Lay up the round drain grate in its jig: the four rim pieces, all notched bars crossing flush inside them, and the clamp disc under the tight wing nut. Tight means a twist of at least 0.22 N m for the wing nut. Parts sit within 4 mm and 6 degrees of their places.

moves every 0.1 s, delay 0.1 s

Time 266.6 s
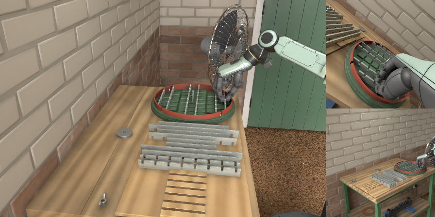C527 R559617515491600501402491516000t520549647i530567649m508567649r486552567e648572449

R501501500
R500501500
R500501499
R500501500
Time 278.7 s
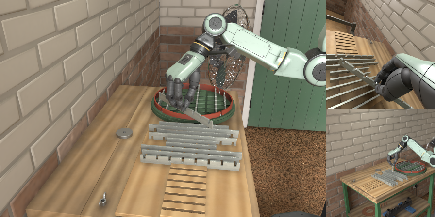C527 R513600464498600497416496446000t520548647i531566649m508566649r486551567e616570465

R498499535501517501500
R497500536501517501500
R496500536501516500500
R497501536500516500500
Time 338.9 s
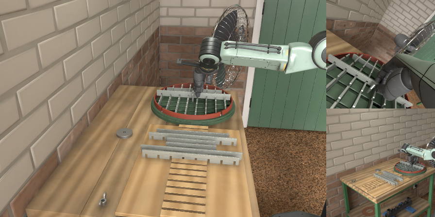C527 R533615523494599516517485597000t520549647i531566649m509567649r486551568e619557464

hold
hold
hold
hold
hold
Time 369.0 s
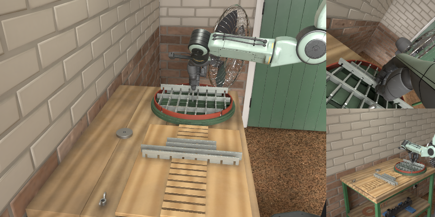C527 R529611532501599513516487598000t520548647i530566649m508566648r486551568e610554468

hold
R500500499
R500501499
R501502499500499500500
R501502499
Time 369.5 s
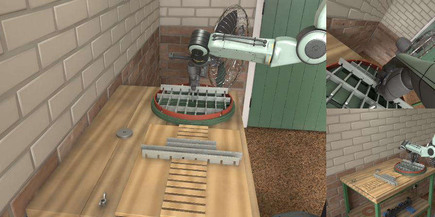C527 R529612532501599513516487598000t520548647i530566649m508566648r486551568e610554468

R501503500
R500503500
R500502500
R500502500
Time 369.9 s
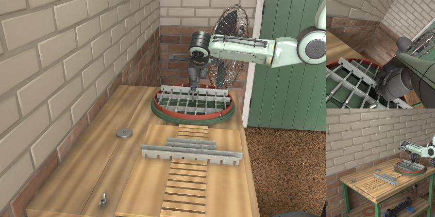C527 R530613532501599513515487598000t520548647i530566649m508566649r486551568e610554468

R500502501
R500501501
R500500501t501516494m500492496
hold
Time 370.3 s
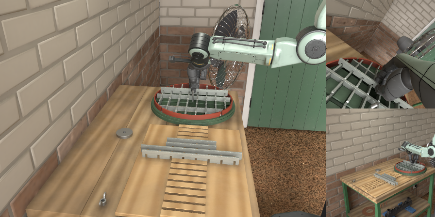C527 R529614532501599513515487598000t520548647i530566649m508566648r486551568e610554468

R500500500
hold
hold
hold
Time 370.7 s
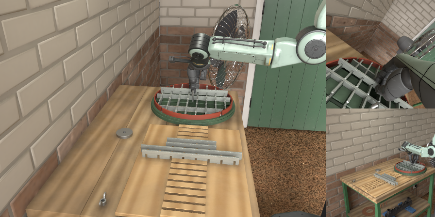C527 R529615533501599513515487598000t520548647i530566649m508566648r486551568e610554468

R500499500
R500499500500501500500
hold
hold
R501498500500501500500
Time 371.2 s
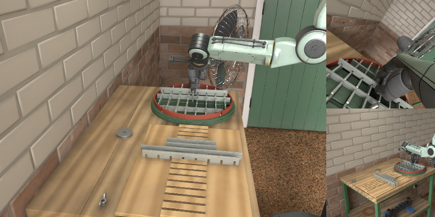C527 R529615533501599513516487598000t519548647i530566649m509566648r486551568e609554469

hold
R500499500
hold
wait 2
Rt500508497i499495498m499496498
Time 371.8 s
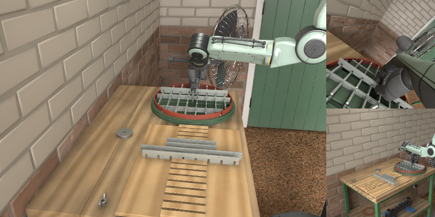C527 R530615533501599513517487598000t520548647i530566649m509566649r486551568e609554469

Rt499500500i500499500m500499500
Rt500499500i500501500m500501500
hold
Rr500500501
Rt500498501i500502501m500501501r500498505
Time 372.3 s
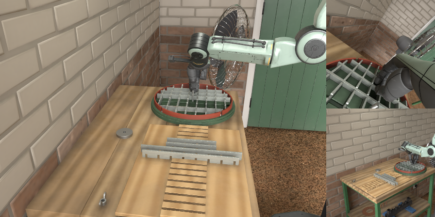C527 R529614533501599513517487598002t519546648i530567649m508567649r486551568e609554469

Rt500497501m500502501r500499506
Rr500499506
Ri501501500r500499506
R500497499t500499500r500499505
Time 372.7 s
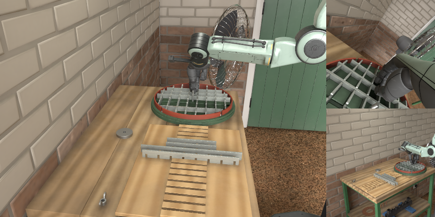C527 R529614533501599513517487598006t519544648i530569650m508569650r486550574e609554469

R501491499r500499504
R500485496498500500500
R499480493497500500500
R498479484496500500500
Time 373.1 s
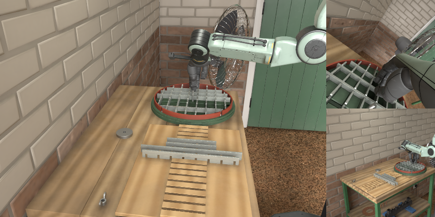C527 R530612532501599513517487598007t519543648i531569650m508569650r487549579e610554468

R496483471495500501500
R495490461496500500500
R496497456497500499500
R496500454497500500500
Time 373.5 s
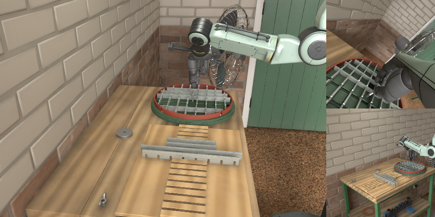C527 R528603520500600506517494598008t519543648i531570650m508569650r487548580e610554466

R496499453
R495498454498500500500
R494500454
R494502455
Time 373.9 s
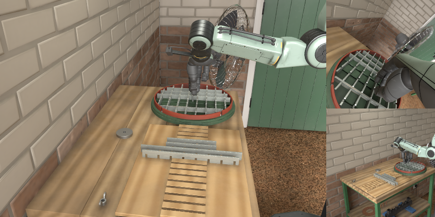C527 R526603500500600504517496598008t519543648i531570650m508569650r487548580e610555461

R495503456498500500500
R495503456
R495503455
R495504455
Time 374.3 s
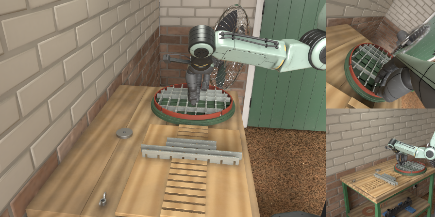C527 R524604482499600503517497599008t519543648i531570650m508569650r487548580e608554456

R494505457
R494505457498499499500
R495505456
R496505459499500500500
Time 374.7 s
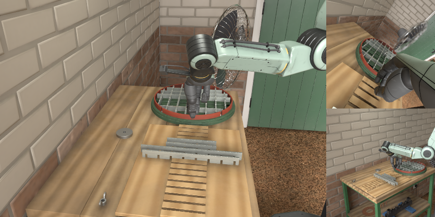C527 R521606460500600502516498599008t519543648i531570650m508569650r487548580e604552450

R496507465
R496511474
R497515484
R499515492
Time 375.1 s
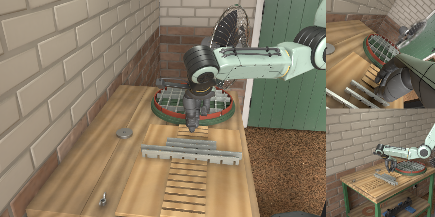C527 R519609445500600502517498599008t519543648i531570650m508569650r487548580e599549443

R499512498
R499507500
hold
R500500500
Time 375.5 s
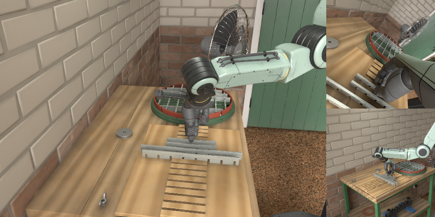C527 R519615443500600502516498599008t519543648i531570650m508569650r487548580e598549442

hold
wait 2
R501501501
R501502502500501500500
R501502503
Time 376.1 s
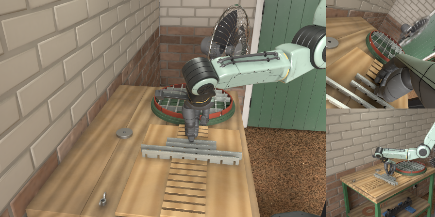C527 R519615443500600501517499599008t519543648i531570650m508569650r487548580e598549443

R500503503
R501505502
R501505501
R501505501
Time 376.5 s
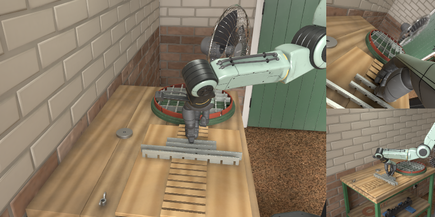C527 R519617444500600501517499598008t519543648i531570650m508569650r487548580e598549443

R500504500
R499504500
R499503500
R500503500
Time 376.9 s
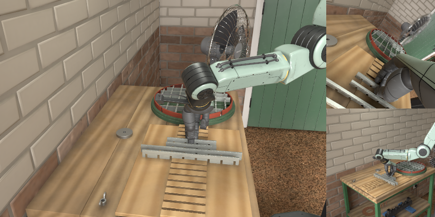C527 R519619444500600501517499598008t519543648i531570650m508569650r487548580e598549443

R500502500
R500501500
R500501500
hold
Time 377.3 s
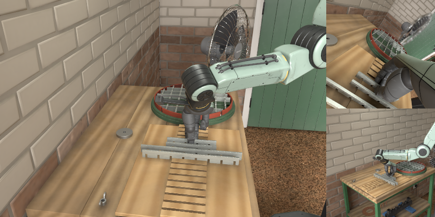C527 R519619444500600501517499598008t519543648i531570650m508569650r487548580e598549443

Rt501499501
hold
hold
hold
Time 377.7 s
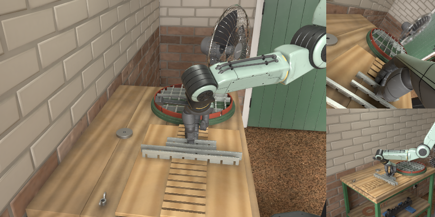C527 R519620444500600501517499598009t520542649i531570650m508569650r487548580e598549443

R500499499t500503499i500498500m500499500
R499499498t500505499
R499499497t500511497i499496499m499496499r500500498
R500499498t501516495i498493497m499493497r500500496
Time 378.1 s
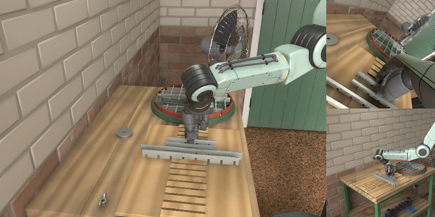C527 R519619444500600501517499598004t520545648i531568650m508569650r487548580e597549443

R501499499t502518493i498491496m499491496
Rr500500496
Rr500500497
Ri498491497m500491496r500500497
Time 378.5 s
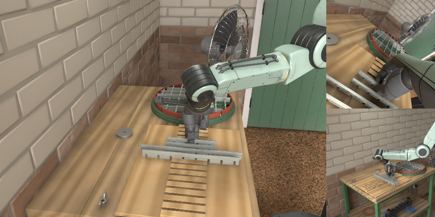C527 R519619443500600501517499598000t520548648i530567649m508567649r487548575e597549442

Rr500501497
Rr500501497
hold
Rr500501497
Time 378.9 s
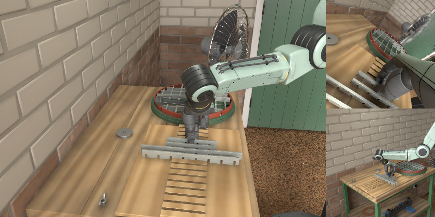C527 R519619443500600501517499598000t520548648i530567649m508567649r487549571e597549442

hold
R500499500
R499498499r500502499
R499496499
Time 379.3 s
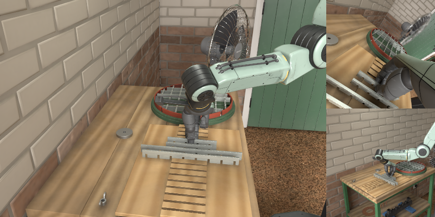C527 R519619443500600501517499598000t520548648i530567649m508567649r487550568e597549442

R500494499
R500492499
R500490500
R501487501
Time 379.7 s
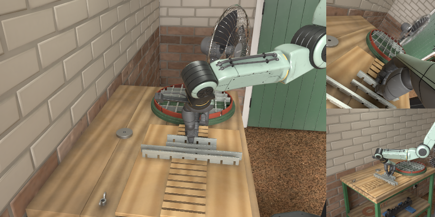C527 R519616443500600501517499598000t520548648i530567649m508567649r487552567e597549442

R501485503
R501482507
R503480514501500500500
R505482526
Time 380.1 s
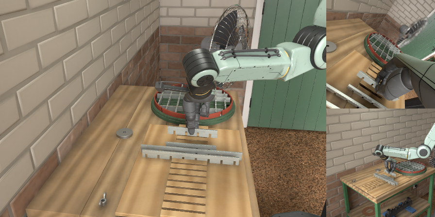C527 R519609445500600501517499599000t520548648i530567649m508567649r487552567e599549443

R506485536502499500500
R505487542
R504490543502500499500
R503495542503500499500
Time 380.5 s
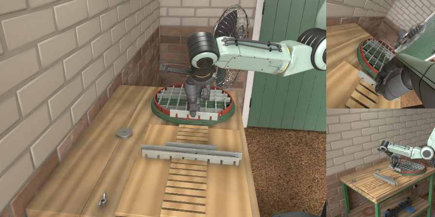C527 R522603461500600503516497599000t520548648i530567649m508567649r487552567e604552449

R503497542
R504497544503500500500
R504497545503500500500
R504497544
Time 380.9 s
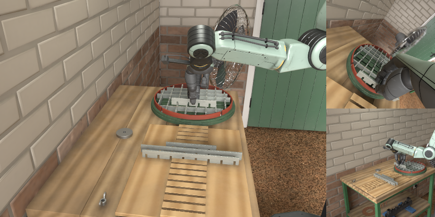C527 R524601481501600506516494599000t520548648i530567649m508567649r487552567e607554455

R504498542502499500500
R504500542503499500500
R504500543503500500500t501516494i499492497
R505500544
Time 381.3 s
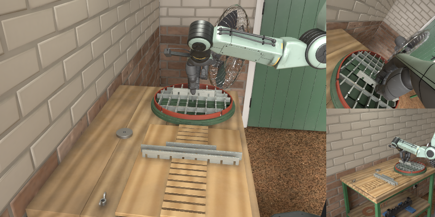C527 R525601500501600508515491598000t520548648i530567650m508567649r487552567e609554460

R505500544502500500500
R504499544
R504499544502500500500
R504499544
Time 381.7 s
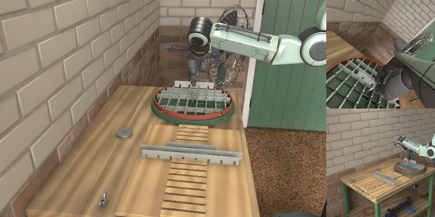C527 R528601517502600510515490598000t520548648i530567649m508567649r487552567e610554465

R505499543502500501500
R506500543
R507502542
R506508537501500500500
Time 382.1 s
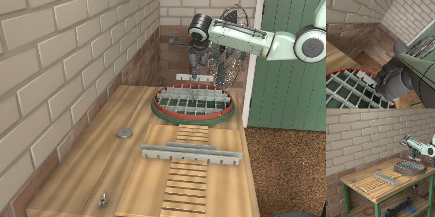C527 R531601539501599511515489598000t520548648i530567649m508567649r487552567e609554470

R504513530
R502517519
R500517509
R499513502
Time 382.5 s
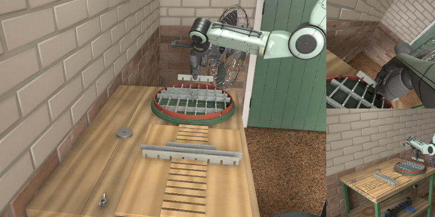C527 R532607550502599511515489598000t520548648i530567649m508567649r487552567e607552475

R499509499
R499505499
hold
hold
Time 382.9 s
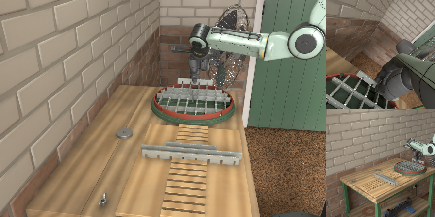C527 R532611551502599512515488598000t520548648i530567649m508567649r487552567e607552475

hold
R499500499501500500500
R499501499
R499501499502500500500
R500501499
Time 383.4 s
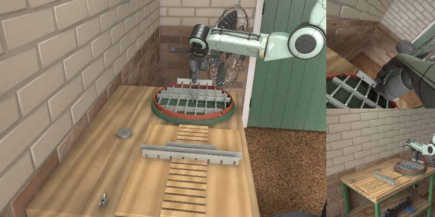C527 R532611550502599513515487598000t520548648i530567649m508567649r487552567e607552475

R501500499501500499500
R500500499
R499500499501500500500
hold
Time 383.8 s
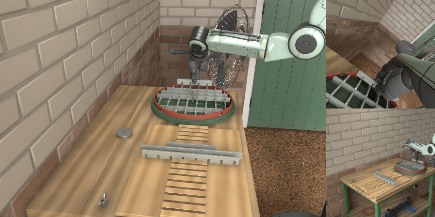C527 R532612550502599515515485598000t520548648i530567649m508567649r487552567e607552475

Rm499491495
hold
hold
hold
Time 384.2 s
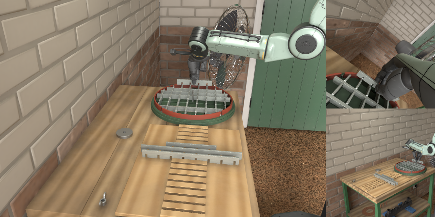C527 R532612550502599515515484598000t520548648i530567649m508567649r487552567e607552474

R501499499
hold
hold
hold
hold
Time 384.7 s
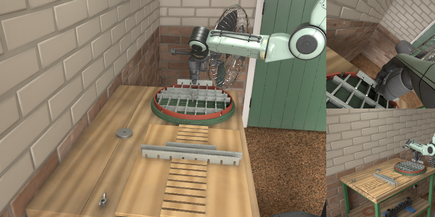C527 R532612550502599515515484598000t520548648i530567649m508567649r487552567e607552474

R500500500
R500501500500499500500
R500502499
R500502499
R500503500
R500503500
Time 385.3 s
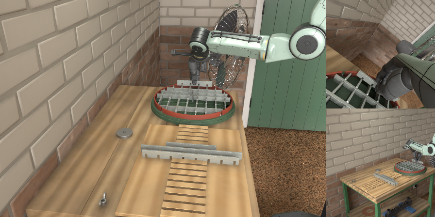C527 R532613550502599515514485598000t520548648i530567649m508567649r487552567e607553474

R500503500
R500502500
R501502500
hold
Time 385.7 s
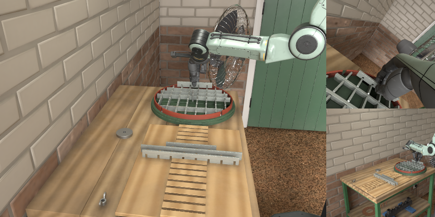C527 R532614550502599515514485598000t520548648i530567649m508567649r487552567e607552474

R500501500
hold
hold
hold
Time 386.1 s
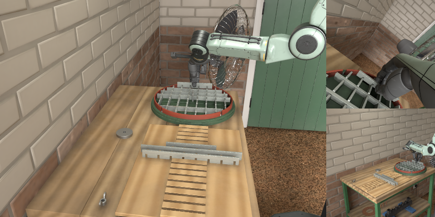C527 R532615550502599515514485598000t520548648i530567649m508567649r487552567e607552474

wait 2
R500500501
hold
R500499501
R500499501
R500499501
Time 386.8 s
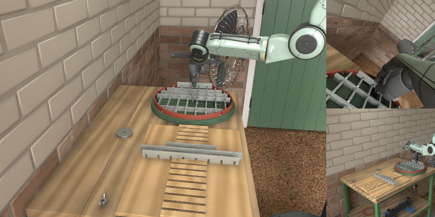C527 R532615550502599515514485598000t520548648i530567649m508567649r487552567e607552474

hold
hold
Rt500508498i499496499m499496498
Rt501500500i500499500m500499500
Rt500499500i500501500m500501500
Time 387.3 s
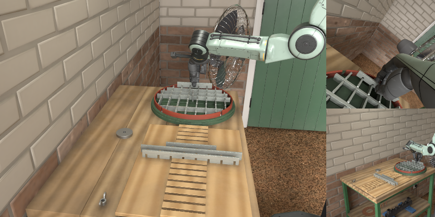C527 R532615550502599515514485598001t519547648i530567650m508567649r487552567e607552475

hold
Rm500501499
Rt500499500i500501500m500501500r500499502
Rt500498500r500497507
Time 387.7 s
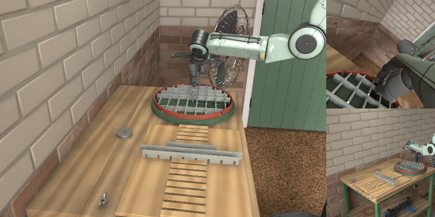C527 R532615551502599515514484598003t520546648i530568650m508568649r487552568e607552475

Rt500497500i500501500m500501501r500497508
Rm500501501r500498508
R501497499t500498501
R501491498i500501500r500500503
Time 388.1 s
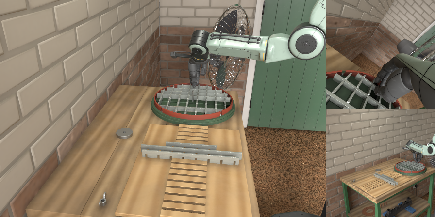C527 R532614550502599515514484598007t520543648i530569650m508569650r487549577e607552475

R499485493
R497480486499500500500r500500501
R495481476497498500500
R494484464495497501500
